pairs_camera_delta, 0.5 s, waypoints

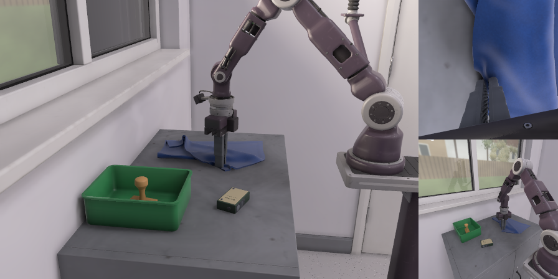R 32 64 1108, 0 94 35, 45 -31 84, 5. Camera 455, 0 -94 -34

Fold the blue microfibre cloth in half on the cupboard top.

position x=+12 y=-51 z=+4 rotation rx=-0.5 ry=-0.4 rz=-0.2 grip=-5
